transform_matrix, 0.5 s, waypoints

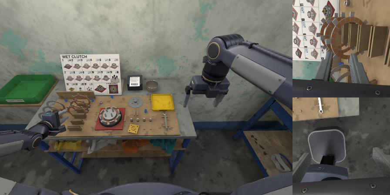R 390 -217 337, 0 0 -100, 0 -100 0, 110. L 492 438 142, 88 -7 -46, -46 6 -89, 29. Base. Camera 52 0 723, 70 -1 -72, -1 -100 0
right matrix: 1.000 -0.002 -0.002 0.390 -0.002 -1.000 0.001 -0.217 -0.002 -0.001 -1.000 0.337; gripper: 0.110
left matrix: -0.093 -0.458 0.884 0.492 -0.995 0.060 -0.074 0.438 -0.019 -0.887 -0.462 0.142; gripper: 0.029
base: 0.000 0.000 0.000

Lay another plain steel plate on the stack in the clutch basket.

right matrix: 1.000 -0.002 -0.002 0.390 -0.002 -1.000 0.001 -0.216 -0.002 -0.001 -1.000 0.337
left matrix: -0.004 -0.002 1.000 0.481 -1.000 -0.002 -0.004 0.571 0.002 -1.000 -0.002 0.125
